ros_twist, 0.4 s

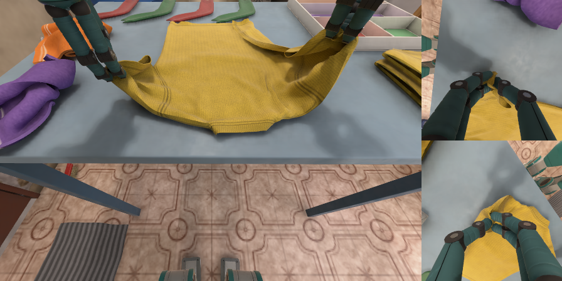R 428 -189 122, 0 0 -100, -76 65 0, 0, tips 0 -8 144, 12 6 145, -12 6 145. L 424 168 63, 0 0 -100, 95 31 0, 0, tips 0 9 147, 12 -6 148, -12 -4 148. Base. Head 0 56. Camera 179 0 208, 56 0 -83, 0 -100 0

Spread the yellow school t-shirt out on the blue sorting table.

right_twist: {linear: {x: -0.003, y: -0.097, z: -0.027}, angular: {x: 0.00, y: 0.01, z: -0.27}}
right_gripper: {position: 0.000}
right_thumb: {thumb_x: 0.000, thumb_y: 0.000, thumb_z: 0.000}
right_index: {index_x: 0.000, index_y: 0.000, index_z: 0.000}
right_middle: {middle_x: 0.000, middle_y: 0.000, middle_z: 0.000}
left_twist: {linear: {x: 0.001, y: 0.019, z: -0.001}, angular: {x: 0.00, y: 0.00, z: 0.00}}
left_gripper: {position: 0.000}
left_thumb: {thumb_x: 0.000, thumb_y: 0.000, thumb_z: 0.000}
left_index: {index_x: 0.000, index_y: 0.000, index_z: 0.000}
left_middle: {middle_x: 0.000, middle_y: 0.000, middle_z: 0.000}
cmd_vel: {linear: {x: 0.000, y: 0.000}, angular: {z: 0.000}}
head: {pan: 0.00, tilt: 0.00}
